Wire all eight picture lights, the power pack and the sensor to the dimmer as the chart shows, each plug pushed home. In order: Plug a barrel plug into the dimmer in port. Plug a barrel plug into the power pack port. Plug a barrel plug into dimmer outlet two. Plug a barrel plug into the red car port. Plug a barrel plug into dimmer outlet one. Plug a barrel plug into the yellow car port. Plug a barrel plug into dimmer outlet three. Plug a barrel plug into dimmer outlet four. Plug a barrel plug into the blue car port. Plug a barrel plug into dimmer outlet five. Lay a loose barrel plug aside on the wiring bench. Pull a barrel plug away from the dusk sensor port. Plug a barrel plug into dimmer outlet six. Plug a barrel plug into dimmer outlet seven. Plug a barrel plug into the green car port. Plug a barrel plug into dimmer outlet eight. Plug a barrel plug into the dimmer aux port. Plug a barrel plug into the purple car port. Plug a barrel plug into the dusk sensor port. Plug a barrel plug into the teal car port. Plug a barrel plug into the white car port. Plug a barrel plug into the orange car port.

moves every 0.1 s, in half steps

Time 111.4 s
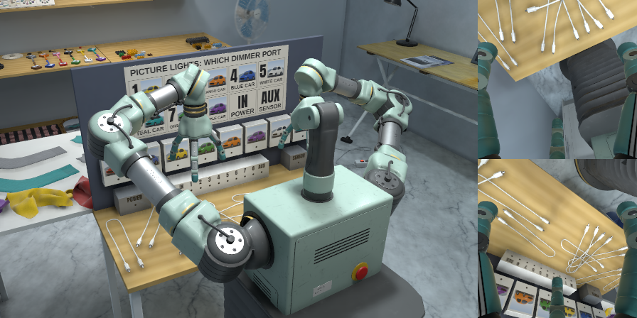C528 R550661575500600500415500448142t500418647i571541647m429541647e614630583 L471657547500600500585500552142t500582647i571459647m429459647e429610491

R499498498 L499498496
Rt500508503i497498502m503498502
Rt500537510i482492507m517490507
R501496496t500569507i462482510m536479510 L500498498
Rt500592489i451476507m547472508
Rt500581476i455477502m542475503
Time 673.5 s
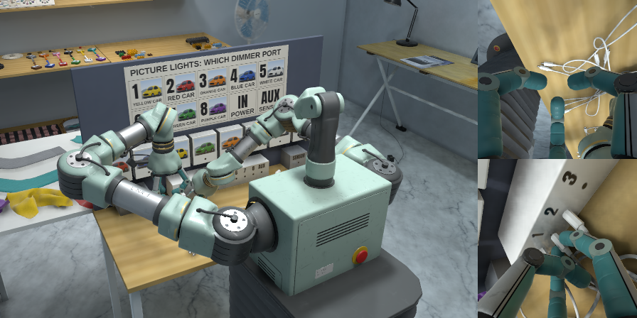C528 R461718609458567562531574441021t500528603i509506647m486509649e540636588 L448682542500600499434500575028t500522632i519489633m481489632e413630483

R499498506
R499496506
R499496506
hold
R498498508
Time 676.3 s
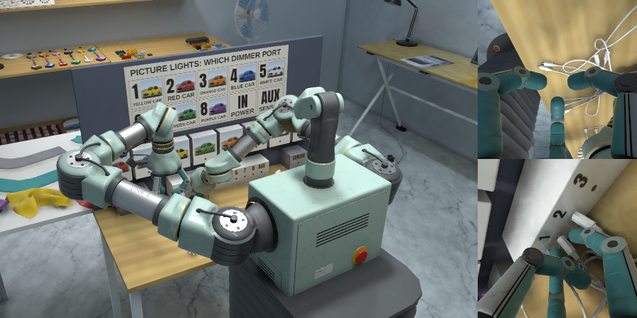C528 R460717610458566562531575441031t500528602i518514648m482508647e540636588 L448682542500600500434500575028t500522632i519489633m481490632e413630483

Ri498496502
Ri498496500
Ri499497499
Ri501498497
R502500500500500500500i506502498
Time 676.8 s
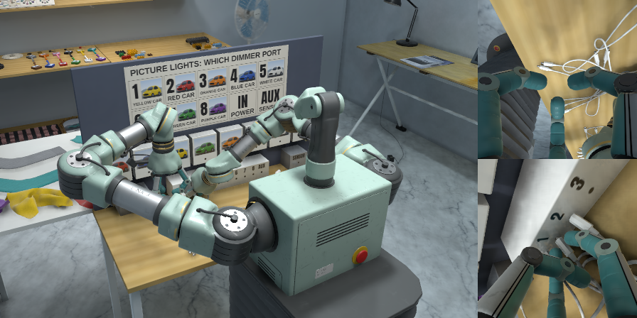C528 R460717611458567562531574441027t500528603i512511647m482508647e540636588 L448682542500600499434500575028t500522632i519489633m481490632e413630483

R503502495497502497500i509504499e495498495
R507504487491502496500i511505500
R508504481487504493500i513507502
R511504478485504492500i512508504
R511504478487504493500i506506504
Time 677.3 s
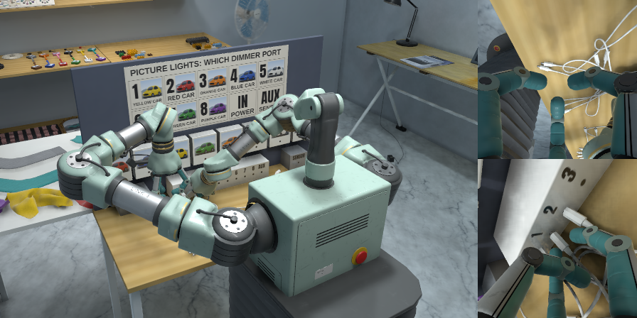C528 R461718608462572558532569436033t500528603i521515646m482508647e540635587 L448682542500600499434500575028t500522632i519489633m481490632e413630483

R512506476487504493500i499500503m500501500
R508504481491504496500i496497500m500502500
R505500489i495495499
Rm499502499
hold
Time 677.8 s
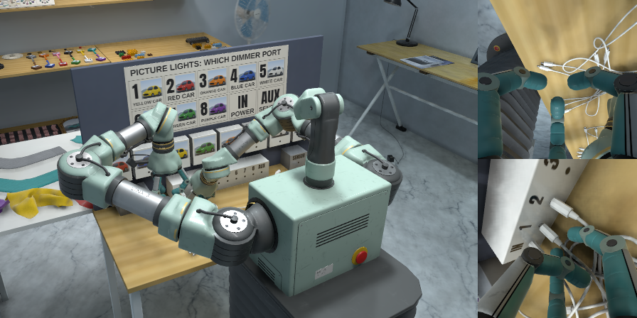C528 R462720605466577555533564431030t500528603i519512647m483509647e539635587 L448682542500600499434500575028t500522632i519489633m481490632e413630483

hold
Ri500499499
hold
Ri491494500m509496501
hold
Ri491494500m510495500
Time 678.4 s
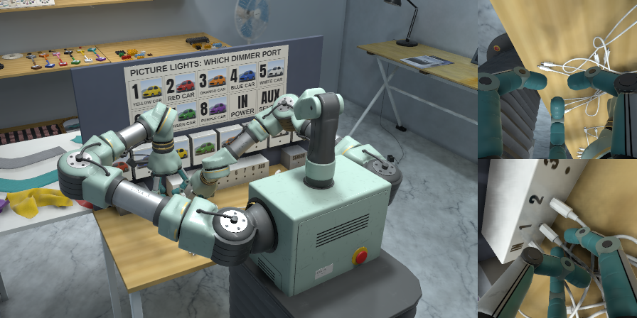C528 R462719605466577555533564431023t500528603i513508648m487507647e539635587 L448682542500600499434500575028t500522632i519489633m481489632e413630483

Ri494496499
Rm505497499
Ri495497499m507496498
Ri492496497m509495496
Rt500500499i490495496m511495495
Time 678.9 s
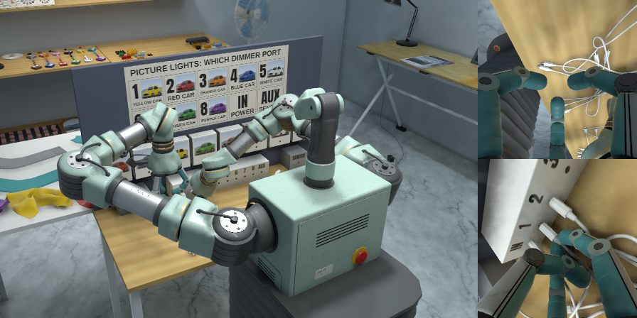C528 R462720604466577554533564431016t500528603i510505648m491504648e539635587 L448682542500600499434500575028t500522632i519489633m481489632e413630483

Rt500500498i488495494m512495493
Ri486496493m513495492
Ri485496492m513496492
hold
hold
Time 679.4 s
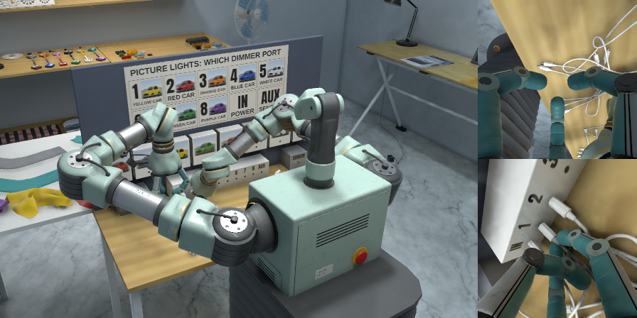C528 R462720604466577554533564431015t500528601i508503647m491503647e539635587 L448682542500600499434500575028t500522632i519489633m481489632e413630483

R501496506
R498496510
R495496511
R495496513
R495496513i499500499m504500499
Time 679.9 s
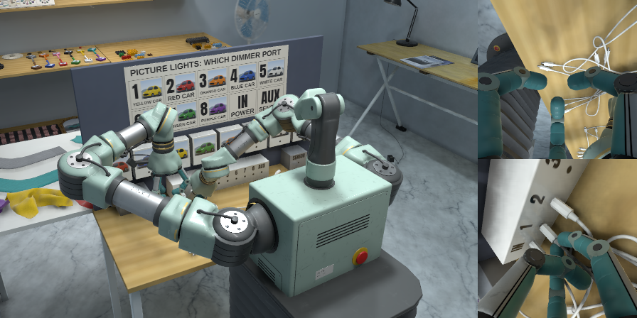C528 R462720605466577554533564431016t500528601i507505647m490505647e539635587 L448681542500600500434500575028t500522632i519489633m481490632e413630483

Ri499498499m506499498
Ri499496498m509497497
Ri496494496m511494495
Ri493491495m512491494
Rt500500501i489490494m512489493
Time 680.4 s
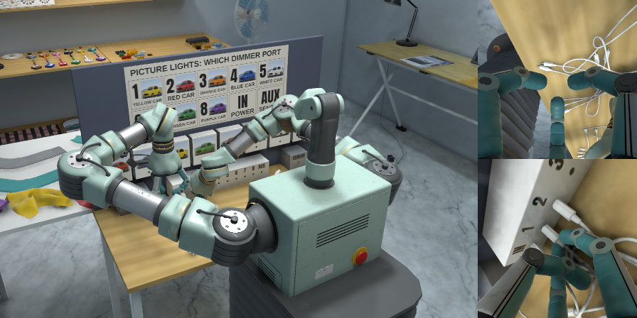C528 R461720606466577554533564431016t500528601i511504647m493505647e539636587 L448682542500600499434500575028t500522632i519489633m481489632e413630483

hold
hold
hold
R498498508
R498498510
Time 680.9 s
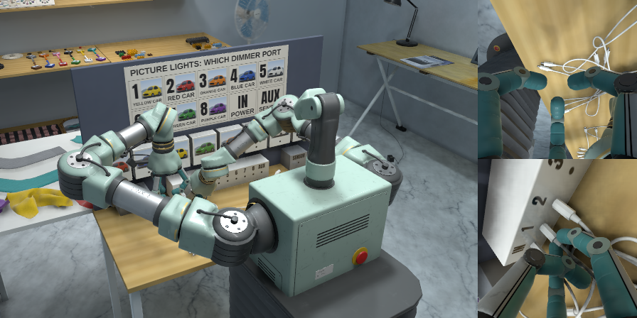C528 R461720606466577554533564431015t500528602i510501647m493502647e539636587 L448682542500600499434500575028t500522632i519489633m481490632e413630483

R498498510
R497498512
Rt500500499i496503499m500503499
Ri493506499m500505499
Rt500500501i490506498m501506499
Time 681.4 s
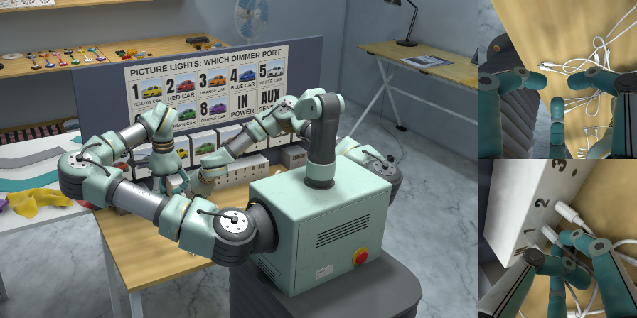C528 R461720607466577554533564431018t500528601i509507648m491506647e539636587 L448682542500600499434500575028t500522632i519489633m481490632e413630483

Ri488504497m503503498
Ri487498495m506499498
Ri489492494m508494497
hold
Rt500500499i508505500m494504500
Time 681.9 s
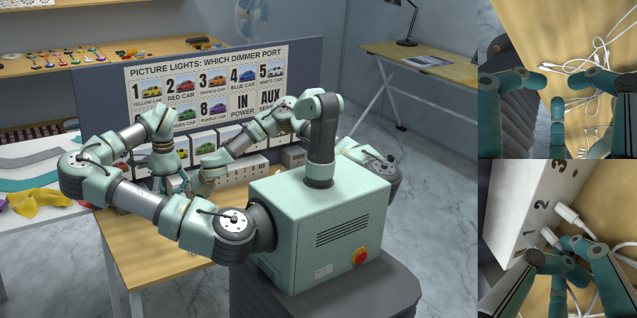C528 R461720607466577554533564431016t500528603i503509647m493507647e539636587 L448682542500600499434500575028t500522632i519489633m481490632e413630483

Rt500500498i507508499m492507499
Ri507509499m493508499
Ri508506500m493505500
R503498497t500500501i505498501m497499501
Ri504495501m498497501
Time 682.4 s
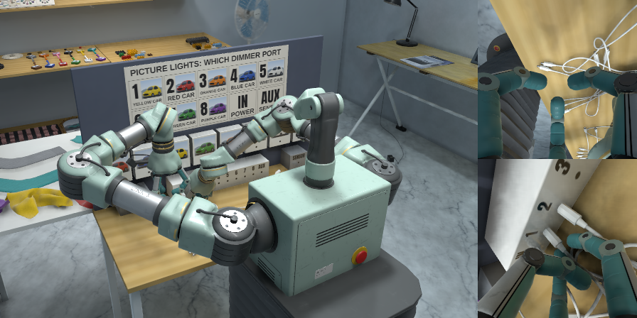C528 R460720607466576555533564431029t500528601i512515646m486512646e539636587 L448682542500600499434500575028t500522632i519489633m481490632e413630483

Rt500500502i503494501m499496501
Ri502495501
hold
Ri501498500
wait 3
Rm499499500
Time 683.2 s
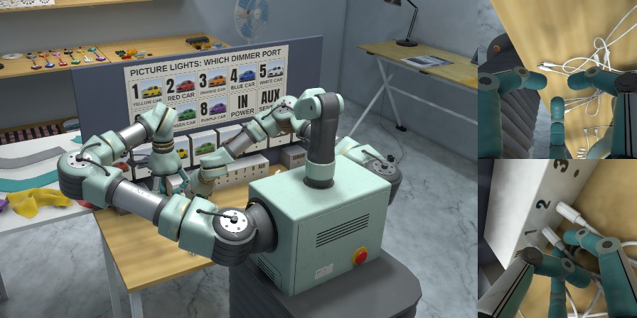C528 R460720607466577555533564431026t500528603i514510646m486510646e539636587 L448682542500600499434500575028t500522632i519489633m481489632e413630483

hold
R502490499498500500500
R505482497496500499500
R505474495495500497500
R508470492495498497500
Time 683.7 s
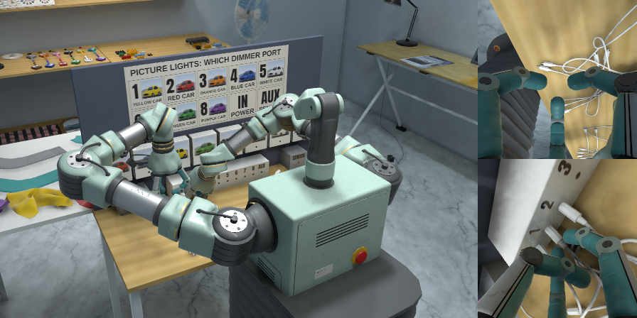C528 R461717607467578553534562429026t500528603i514509646m485509646e540635587 L448682542500600499434500575028t500522632i519489633m481490632e413630483

R512472491492498500500
R520478494491500504500
R526488502490500510500
R531492507491500514500e549504528
R534496512490500518500
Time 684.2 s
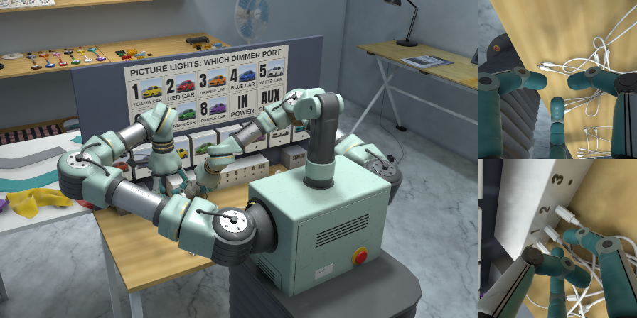C528 R465714607462580547531559425026t500528603i514509646m485509646e547632591 L448682542500600499434500575028t500522632i519489633m481490632e413630483

R534496512490500518500
R534498512490500518500
R532498512490500518500
R528502511491500514500
R521508509493500513500
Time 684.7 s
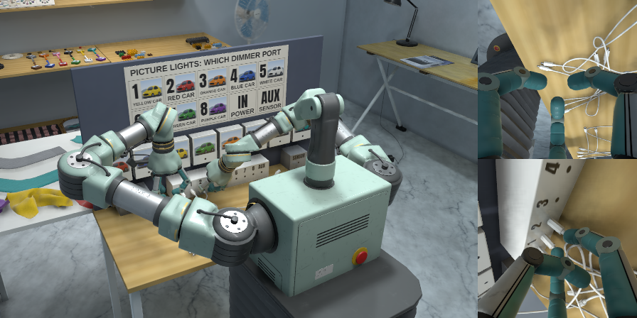C528 R471714609452578541523556421026t500528603i514509647m485509646e561636598 L448682542500600499434500575028t500522632i519489633m481490632e413630483

R509516504
R498522500e495522503
R492522498
R492518498
R497512497
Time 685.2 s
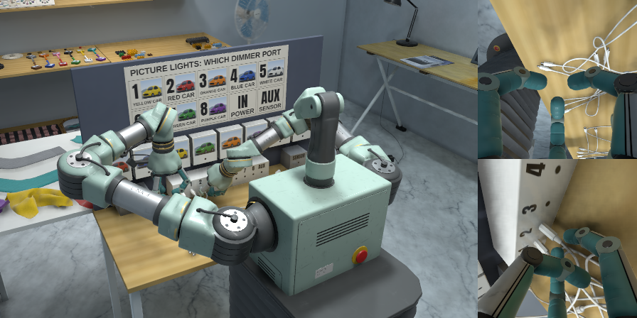C528 R471719610450577540522556420026t500528603i514509647m485509646e561640599 L448682542500600499434500575028t500522632i519489633m481490632e413630483

hold
hold
hold
Ri493495500m508495500
hold
hold
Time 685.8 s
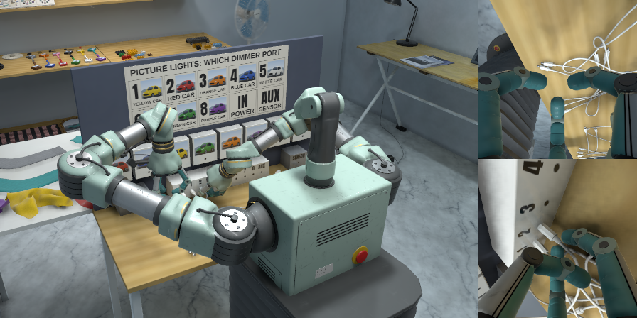C528 R470719610450577540522556420020t500528603i511506647m489506647e561641599 L448682542500600499434500575028t500522632i519489633m481489632e413630483

hold
Ri495497499m504498499
Ri493496498m506497498
Ri490496497m508496498
Rt500500498i489495495m510496496
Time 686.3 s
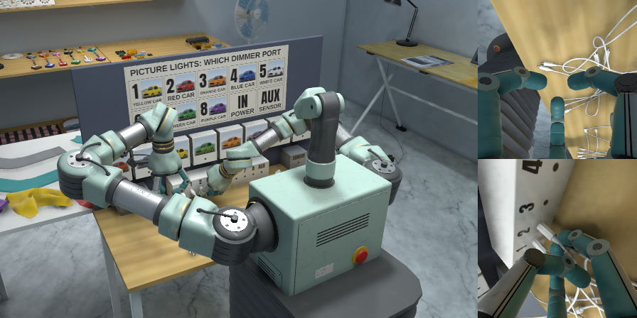C528 R471719609450577540522556420016t500528603i509504648m491504648e561641599 L448682542500600499434500575028t500522632i519489633m481490632e413630483

Ri488495494m512496495
Rt500500499i487495492m513496493
hold
hold
hold
R501496504
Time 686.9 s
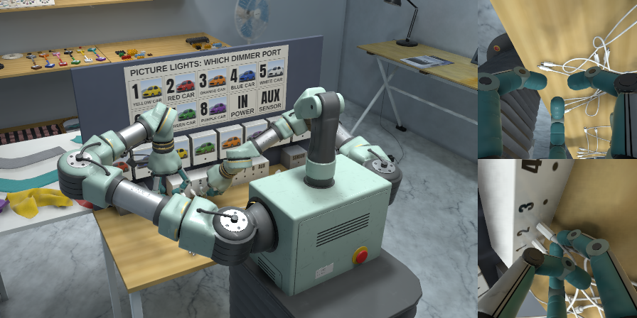C528 R471720609450577540522556420015t500528601i508503647m492503647e561641599 L448682542500600499434500575028t500522632i519489633m481490632e413630483

R499496506
R498496508
R496496509
R495496513t500500499i498501498m502501498
R495496513i497500497m503501497
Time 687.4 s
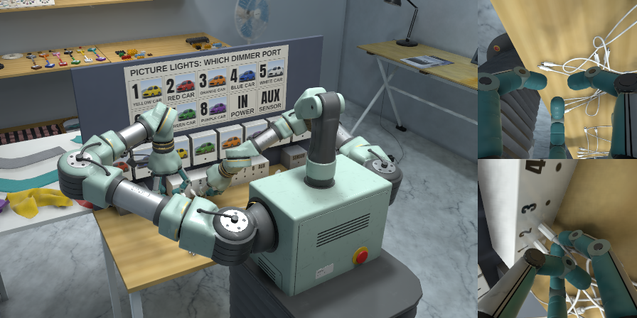C528 R470719610450577540522556420017t500528601i509506647m491506647e561641599 L449682542500600500434500575028t500522632i519489633m481490632e413630483

R495496513i495499497m504499497
R498498510t500500501i493495496m506496496
R499496506i491493496m508494496
Rt500500502i490491496m509491496
hold
